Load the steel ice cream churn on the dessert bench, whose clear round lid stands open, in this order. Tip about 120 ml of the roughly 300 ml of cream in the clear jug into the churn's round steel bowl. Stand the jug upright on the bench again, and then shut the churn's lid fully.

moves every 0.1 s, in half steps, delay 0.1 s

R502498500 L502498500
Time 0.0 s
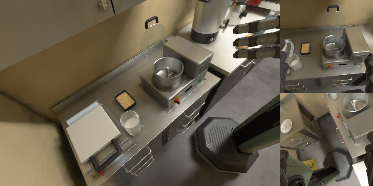C554 R622537412449573454466533588126t500425645i523574647m500574647r477574647e677542492 L558539318452549573585507551126t500576645i523426647m500426647r477426647e615549211

L498506500500498500500
R504500498 L490516501498494498500
R504500498 L479532504497490494500
L467550508497484492500
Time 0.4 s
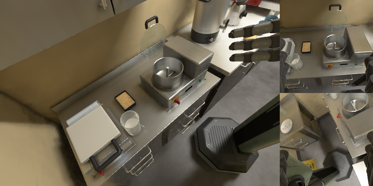C554 R622537412449573454466533588126t500425645i523574647m500574647r477574647e677542492 L556541318451550571584507554126t500576645i523426647m500426647r477426647e614549211

L452566511497478492500
L444580512495474489500
L442584514495472489500
L442584514495470489500e448510530
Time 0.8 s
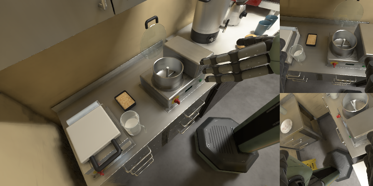C554 R622537412449573454466533588126t500425645i523574647m500574647r477574647e677542492 L545557321444556561575502567126t500576645i523426647m500426647r477426647e605551215

L440586513495470489500e452504531
L440584513497470492500e454500535
L442586514497470492500e449506541
L440586513497468494500e449500544
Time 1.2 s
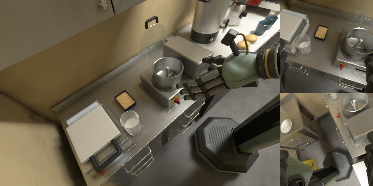C554 R622537412449573454466533588126t500425645i523574647m500574647r477574647e677542492 L531576324437563546558499581126t500576645i523426647m500426647r477426647e595553222

L440584511497468494500e448504548
L440582511497470494500e448516552
L440584513498470496500e450528555
L438586513498468498500
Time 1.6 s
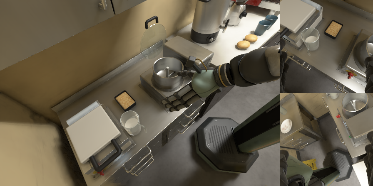C554 R622537413449573454466533588126t500425645i523574647m500574647r477574647e677542492 L517595326433568530539498592126t500576645i523426647m500426647r477426647e584555232

L438588511498468498500
L440586513498468498500
L440586513498468498500
L438586513498468500500
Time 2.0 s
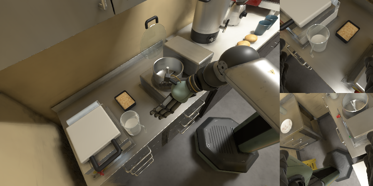C554 R622537413449573454466533588126t500425645i523574647m500574647r477574647e677542492 L504614329429570512516499599126t500576645i523426647m500426647r477426647e574562246

L442578512500470502500
L451570510500474502500
L461556506500480502500
L473536503500486502500
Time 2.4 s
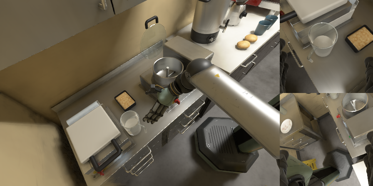C554 R622538413449573454466533588126t500425645i523574647m500574647r477574647e677542492 L491631331428570497496500600126t500576645i523426647m500426647r477426647e568570261

L486518500500492500500
hold
hold
hold
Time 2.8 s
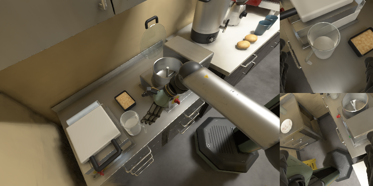C554 R622538413449573454466533588126t500425645i523574647m500574647r477574647e677542492 L488635332429570493491500600126t500576645i523426647m500426647r477426647e567572266

hold
hold
L502496496
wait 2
L502500496
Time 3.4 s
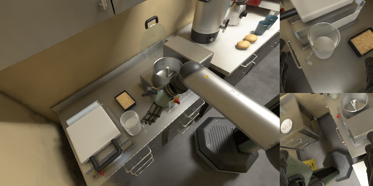C554 R622538413449573453466533588126t500425645i523574647m500574647r477574647e677542492 L488634332429570493491500600126t500576645i523426647m500426647r477426647e567572266

L496508496t500496500i500504500m500504500r500504500
L487522494500498500500t500495500i500505500m500505500r500505500
L475538493t500495500i500505500m500505500r500505500
L465552492502498502500t500496500i500504500m500504500r500504500
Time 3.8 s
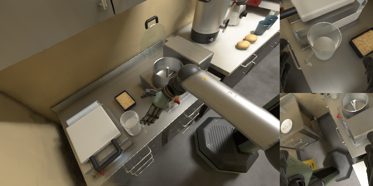C554 R622537413449573454466533588126t500425645i523574647m500574647r477574647e677542492 L487637331429570493490500600125t500573645i523429647m500429647r477429647e567573266

L455566491t500498500i500499500m500499500r500499500
L449572488t500492502i500504501m500504501r500504501
L449568488500498500500t500501500i500501500m500501500r500501500
L457554491t500499500i500501500m500501500r500501500
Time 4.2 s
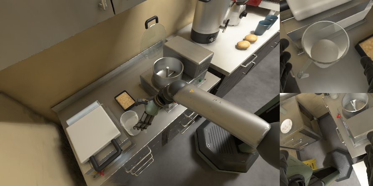C554 R622538413449573454466533588126t500425645i523574647m500574647r477574647e677542492 L477650329428569492489500599119t500568646i523432647m500432647r477432647e567577271

L466542494t500487502i500506501m500506501r500506501
L474530495t500501499i500500499m500500499r500500499
L478524496t500495501i500503501m500503501r500503501
L480522496t500506498i500498499m500498499r500498499
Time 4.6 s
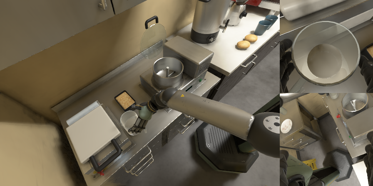C554 R622538413449573454466533588126t500425645i523574647m500574647r477574647e677542492 L468661328428569491488500599109t500563647i523436647m500436647r477436647e566581278

L483520494
L484518496i500498499m500498499r500498499
hold
L500502498
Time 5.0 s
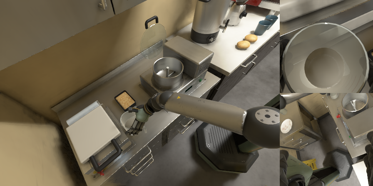C554 R622538413449573454466533588126t500425645i523574647m500574647r477574647e677542492 L464665328428569491488500599115t500567645i523435647m500435647r477434646e567583284

hold
hold
L500498498t500497500i500502500m500502500
L500496498t500494500i500505500m500505500
Li500505500m500505500
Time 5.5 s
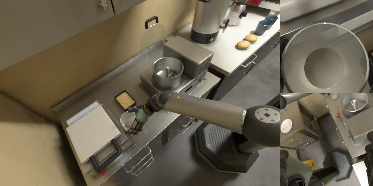C554 R622538413449573454466533588126t500425645i523574647m500574647r477574647e677542492 L464665328429569491488500599113t500566645i523435647m500435647r477433646e567583285

L502496496i500505500m500505500
Li500505500m500505500
Lt500499500i500505500m500505500
L502498498t500498500i500505500m500505500r500501500
Li500505500m500505500
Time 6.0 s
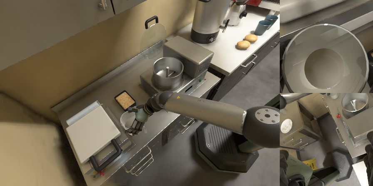C554 R622538413449573454466533588126t500425645i523574647m500574647r477574647e677542492 L463665328428569492488500599101t500561645i523443647m500443646r477434646e567583284

L502492498t500497500i500505500m500505500
L502484498i500505500m500501500
L502470498t500497499i500505500m500499500
L504458498i500505500
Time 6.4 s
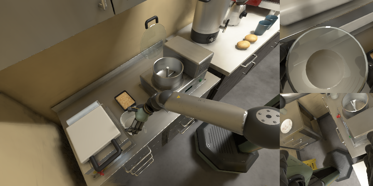C554 R622538413449573454466533588126t500425645i523574647m500574647r477574647e677542492 L463663328428569492488500599096t500559645i523448646m500445646r477434646e566582283

L504438500t500499500i500501500
L504424500500504500500t500489502i500506501m500508501r500507502
L507414505500508500500t500476501i500512500m500517501r500515503
L511410509500512500500t500465497i500519499m500522500r500521502
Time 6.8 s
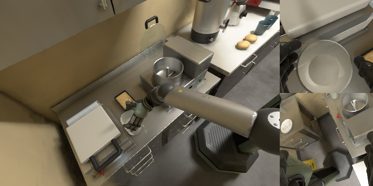C554 R622538413449573453466533588126t500425645i523574647m500574647r477574647e677542492 L464649328428569493490500600089t500554646i523452647m500447647r477437647e565576279

L514422516500518500500t500470495i500517498m500518499r500518501
L514446516500516500500t500515499i500498500m500496500r500493498
L509476507t500521501i500495501m500494500r500490498
Lt500519501i500497501m500496500r500493498
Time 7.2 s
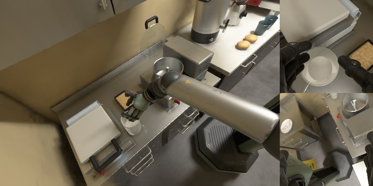C554 R622537413449573453466533588126t500425645i523574647m500574647r477574647e677542492 L466636332427569500500500600047t500529644i523468646m500464647r477454649e565568272

Lt500503499i500505500m500505499r500501498
L502498498i500505500m500505500
Lt500495500i500505500m500505500r500505500
Lt500495500i500505500m500505500r500506500
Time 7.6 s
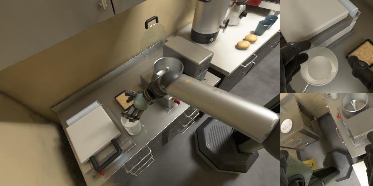C554 R622538413450573453466533588126t500425645i523574647m500574647r477574647e677542492 L466635332428569500501500600066t500546645i523466647m500462646r477447646e565567272

Lt500495500i500505500m500505500r500506500
Lt500495500i500505500m500505500r500505500
Lt500495500i500505500m500505500r500506500
Lt500495500i500505500m500505500r500506500
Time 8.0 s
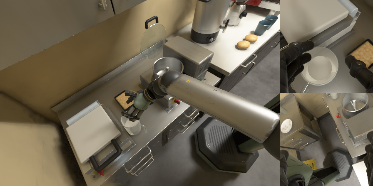C554 R622537413449573454466533588126t500425645i523574647m500574647r477574647e677542492 L467635332428569500501500600055t500540645i523472647m500467647r477454646e565567272

Lt500495500i500505500m500505500r500505500
Lt500495500i500505500m500505500r500505500
Lt500495500i500505500m500505500r500505500
Lt500495500i500505500m500505500r500505500
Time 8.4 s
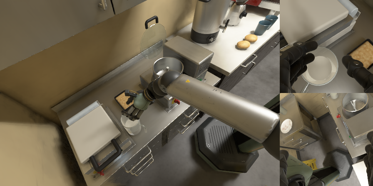C554 R622538413449573454466533588126t500425645i523574647m500574647r477574647e677542492 L467635332428569500501500600044t500535645i523478647m500473647r477460646e565567272

Lt500495500i500505500m500505500r500505500
Lt500495500i500505500m500505500r500505500
Lt500495500i500505500m500505500r500505500
Lt500495500i500505500m500505500r500505500
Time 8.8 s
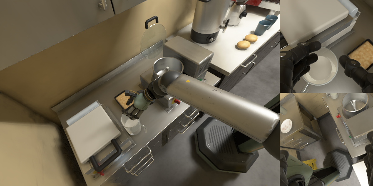C554 R622538413449573454466533588126t500425645i523574647m500574647r477574647e677542492 L467635332428569500501500600034t500530645i523483647m500479647r477465646e565567272

Lt500495500i500505500m500505500r500505500
Lt500495500i500505500m500505500r500505500
Lt500495500i500505500m500505500r500505500
Lt500495500i500505500m500505500r500505500
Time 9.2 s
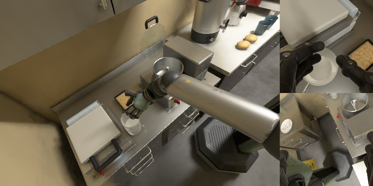C554 R622538413449573454466533588126t500425645i523574647m500574647r477574647e677542492 L467635332428569500501500600024t500525645i523488647m500483647r477470646e565567272

Lt500495500i500505500m500505500r500505500
Lt500495500i500505500m500505500r500504500
Lt500495500m500505500r500505500
Lt500495500m500505500r500504500
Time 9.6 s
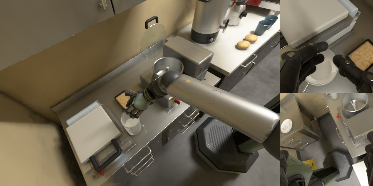C554 R622538413449573454466533588126t500425645i523574647m500574647r477574647e677542492 L467635332428569500501500600012t500520645i523494647m500490647r477476646e565567272

Lt500495500m500505500r500504500
Lt500495500m500504500r500504500
Lt500495500r500504500
Lt500495500r500504500
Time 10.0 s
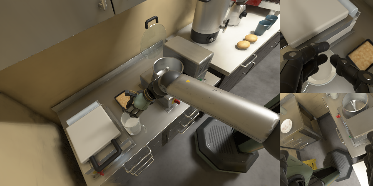C554 R622538413449573454466533588126t500425645i523574647m500574647r477574647e677542492 L467635332428569500501500600002t500514645i523496647m500495647r477481646e565567272

Lt500501500i500492500m500492500r500506500
Lt500505500i500488500m500491499r500501500
Lt500510500i500488500r500497500
Lt500512500i500487500m500490500r500492500
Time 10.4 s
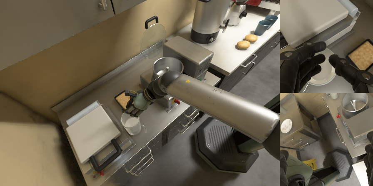C554 R622538413449573454466533588126t500425645i523574647m500574647r477574647e677542492 L467635332428569500501500600007t500514645i523488647m500489646r477485646e565567272

Lt500513500i500489500m500488500r500489500
Lt500513500i500488500m500488501r500488500
Lt500513500i500487500m500487500r500488500
Lt500513500i500486500m500486500r500488500
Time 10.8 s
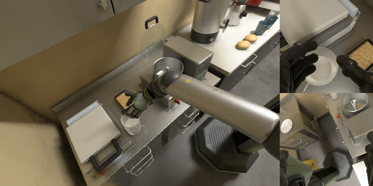C554 R622538413449573454466533588126t500425645i523574647m500574647r477574647e677542492 L467635332428569500501500600033t500528645i523475647m500477646r477473646e565567272

Lt500513500i500486500m500485500r500488500
Lt500513500i500487500m500484500r500488500
Lt500513500i500487500m500485500r500488500
Lt500513500i500488500m500486500r500488500
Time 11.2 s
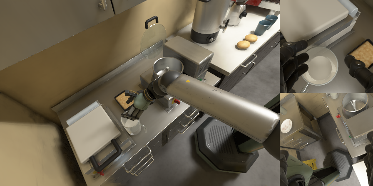C554 R622538413449573454466533588126t500425645i523574647m500574647r477574647e677542492 L467635332428569500501500600064t500542645i523459647m500460647r477460647e565567272

Lt500513500i500488500m500487500r500488500
Lt500512500i500488500m500488500r500488500
Lt500512500i500488500m500488500r500488500
Lt500511500i500489500m500488500r500490500
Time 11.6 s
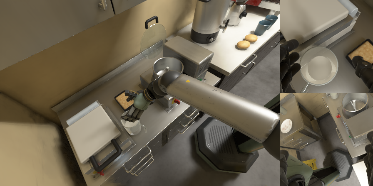C554 R622538413449573454466533588126t500425645i523574647m500574647r477574647e677542492 L467635332428569500501500600093t500556646i523445647m500445647r477445647e565567272

Lt500513500i500491500m500488500r500492500
Lt500514500i500489500m500489500r500488500
Lt500512500i500490500m500496501r500493501
Li500492500m500495500
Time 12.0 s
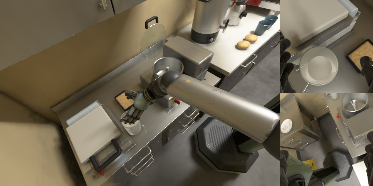C554 R622538413449573454466533588126t500425645i523574647m500574647r477574647e677542492 L467635332428569500501500600123t500570646i523431647m500430647r477432647e565567272

Lt500503499r500496499
L502500496t500499499i500502499m500500499r500500499
L503512494500498498500t500496499i500505499m500504499r500503499
L503528492501496494500m500504500
